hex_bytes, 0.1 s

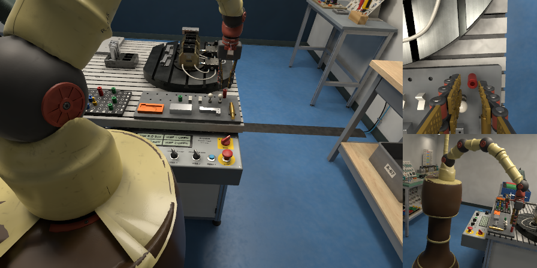R 127 517 904, 0 100 0, 100 0 -2, 28. Base. Camera 1505, 3 67 74, 100 -4 0

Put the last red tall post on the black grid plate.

801819803800800800C95800800800
